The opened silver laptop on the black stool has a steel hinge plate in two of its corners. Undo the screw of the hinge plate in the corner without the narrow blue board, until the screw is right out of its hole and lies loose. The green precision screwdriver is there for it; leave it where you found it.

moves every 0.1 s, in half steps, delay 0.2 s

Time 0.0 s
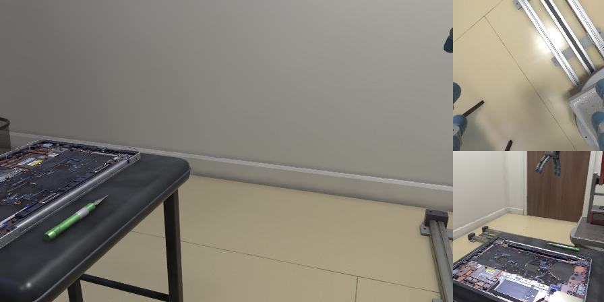C519 R590515379503598519560514421126t518426647i518574647m482574647r482426647e592359374

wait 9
R498500501500498500500
R489502509501490498500t500504500i500496500m500496500r500504500
R477506520500478494500t500507500i500493500m500493500r500507500
R463510533498464491500t500510500i500490500m500490500r500510500
R448512541499452489500t500510500i500490500m500490500r500510500
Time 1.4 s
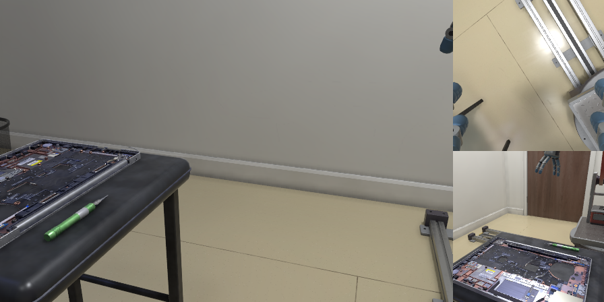C519 R587515381503598520566513426123t518430647i518569647m482569647r482431647e589360376

R435512546498442487500t500508500i500490500m500490500r500510500
R428514548498438485500t500506500i500490500m500490500r500510500
R423514544500438485500t500505500i500489500m500489500r500511500
R420514539500438485500t500506500i500489500m500489500r500511500
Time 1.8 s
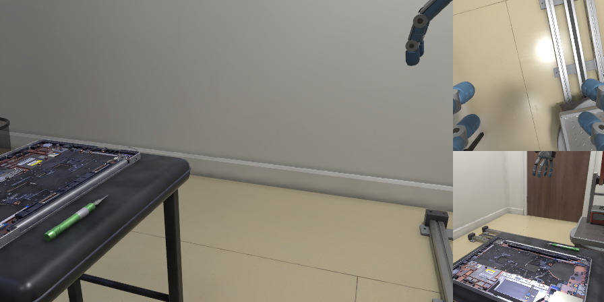C519 R575518391505598520591504459099t518442647i518557647m482557647r482443647e573362385

R417514536498436485500t500507500i500489498m500489498r500511498
R413514533498436485500t500508499i500489493m500489493r500511493
R411514528498436485500t500508500i500489489m500489489r500511489
R410516524500436485500t500508497i500490486m500490486r500510486
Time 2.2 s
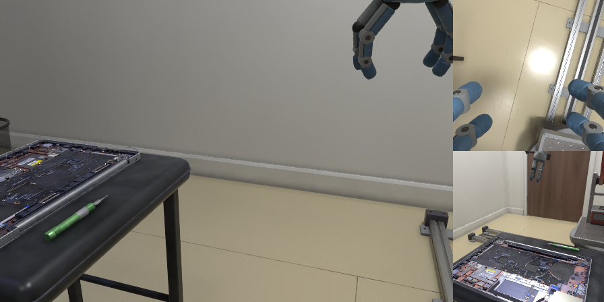C519 R557521399506598521600492506076t518450647i518542645m482542645r482458645e553366391

R408516517500436485500t500509493i500491490m500491490r500509490
R405514512499438483500t500509490i500490495m500490495r500509495
R402514509499438483500t500509488i500490498m500490498r500510498
R401514503498436485500t500509490i500489499m500489499r500511499
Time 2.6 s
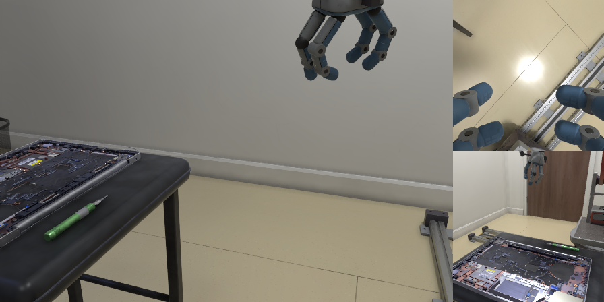C519 R537525403508597523584481551052t518462640i518530631m482530631r482470631e531369393

R401512496498436485500t500509495i500494500m500494500r500507500
R401514490501436484500t500507498i500495500m500495500r500505500
R401514484501436484500t500506500i500496500m500496500r500504500
R402514480499438483500t500505500
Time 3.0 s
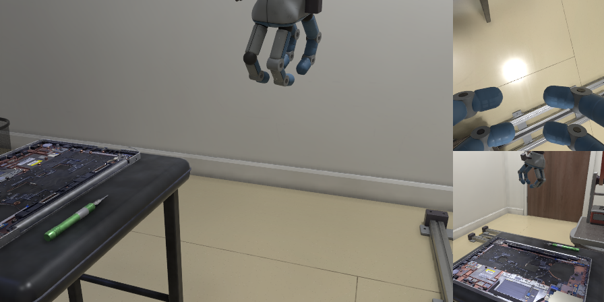C519 R515528403508596526548473584031t518473631i518520631m482520631r482480631e509373389

R402514473499438483500t500507500
R401514467499438483500
R403514461499436483500t500505500
R407514456501436484500t500501499i500497499m500497499r500503499
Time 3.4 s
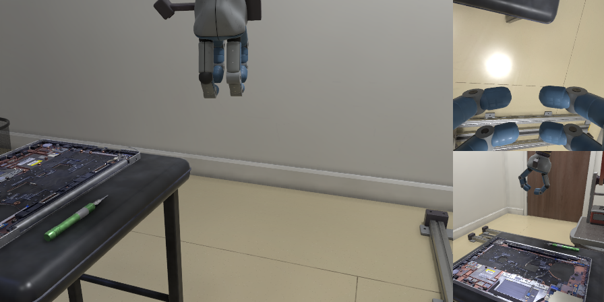C519 R494531398508595529501471596020t518480631i518517630m482517630r482483630e488376381

R408514452501438484500t500503498i500493497m500493497r500507497
R410514445499438483500t500499500i500500501m500500501r500501500
R412514437499438481500t500501501i500502501m500502501r500498501
R415514434501436482500
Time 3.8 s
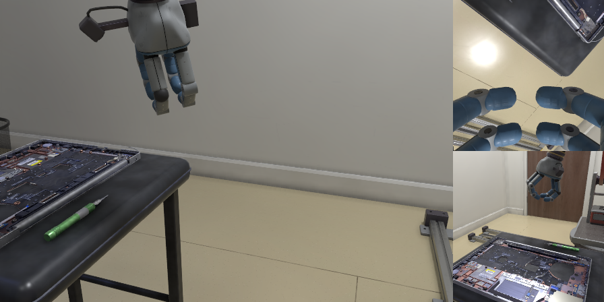C519 R474534388506595532453474585014t518483630i518513629m482513629r482487629e469380368

R419516428501436482500
R425522430501440482500
R433542443501446484500
R447564462501456488500
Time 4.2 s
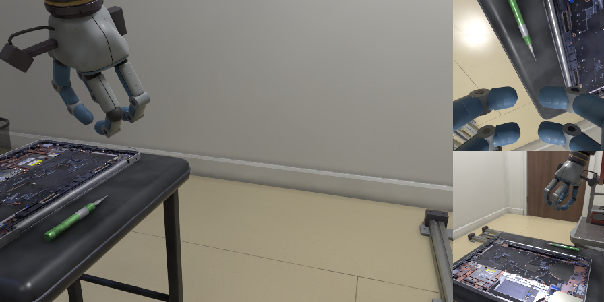C519 R456538373503594535417483553017t518483631i518516631m482516631r482484630e454384350

R471576492500474494500
R491574516
R502560523
R504540516500500500500
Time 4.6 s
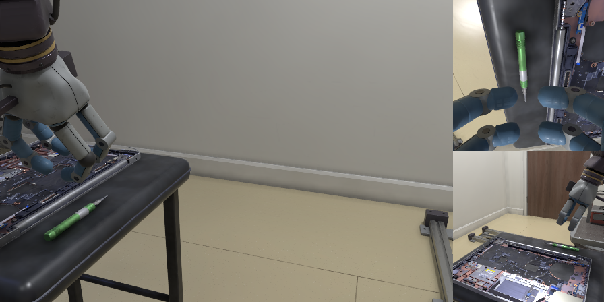C519 R449553371502593536407489534017t518483631i518516631m482516631r482484630e449399346

R504520507
R501506502
hold
hold
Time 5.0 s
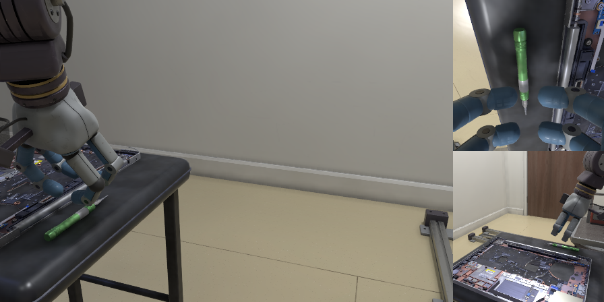C519 R449558373502593536407489534017t518483631i518516631m482516631r482484630e449405348

R501506504493500502500
R504512509486498504500
R504516514481496509500
R504520514476496510500
R506520514474496509500
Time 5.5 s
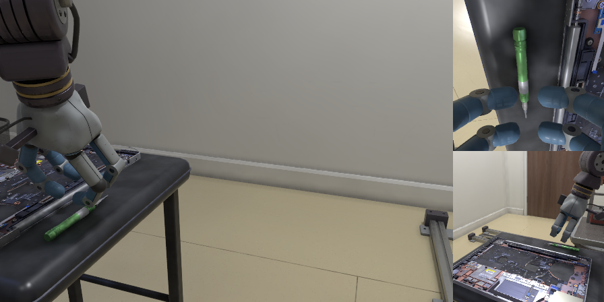C519 R449560374499596530407489534017t518483631i518516631m482516631r482484630e453406354

R506520514475496507500
R505518512482498505500
R504520507489498503500
R503518503
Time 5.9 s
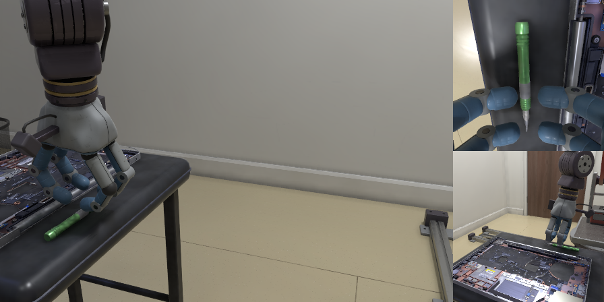C519 R451564376493599512407489534017t518483631i518516631m482516631r482484630e460408364

R506514502498500499500
R509508498497500495500
R512504495498500493500
hold
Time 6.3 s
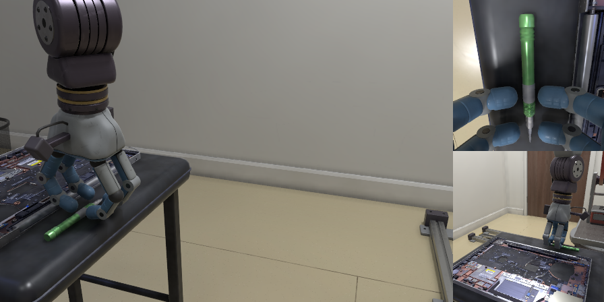C519 R452568376493599508406490534017t518483631i518516631m482516631r482484630e461411366

R498500499499500498500
hold
hold
hold
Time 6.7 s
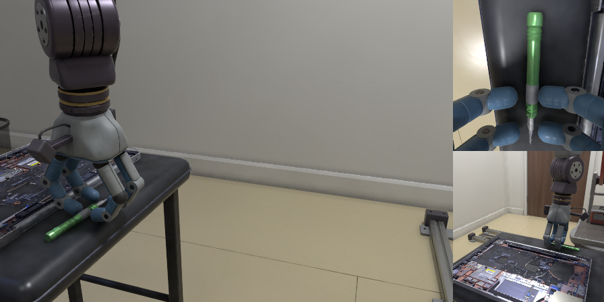C519 R453568376496600507406494534017t518483631i518516631m482516631r482484630e461411365

R500502500500502500500
R498502499500506500500
R498502501500508500500
R498500501500506500500
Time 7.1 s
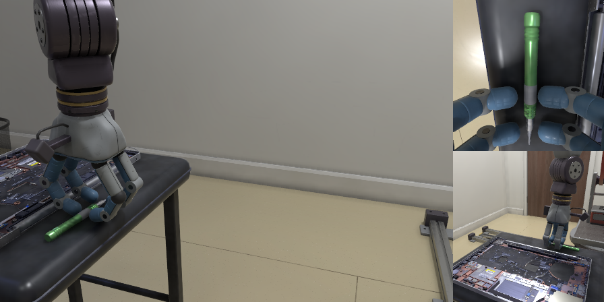C519 R452568376496600507407494536017t518483631i518516631m482516631r482484630e461412365

R500502500
hold
R500502500
hold
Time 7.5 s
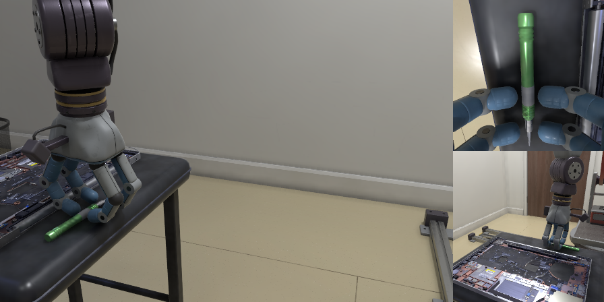C519 R452569376496600507408494538016t518484631i518516631m482516631r482484630e461412365

R500502500
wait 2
Rt500503500i500497500m500497500r500503500
Rt500505500i500495500m500495500r500505500
Rt500505500i500495500m500495500
Rt500504500i500495500m500495500r500505500
Rt500498500i500500499m500495500r500505500
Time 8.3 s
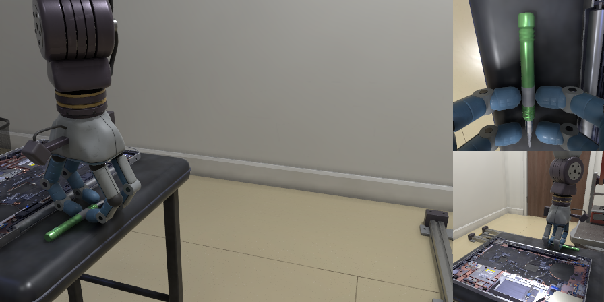C519 R452569376496600507408494538009t518488630i518513631m482512631r482488630e461412365

Ri500500499m500495500r500505500
R500502500t500499500i500499499m500499500r500501500
Rt500503499i500495498m500496497r500503497
Rt500504498i500493497m500495496r500505496
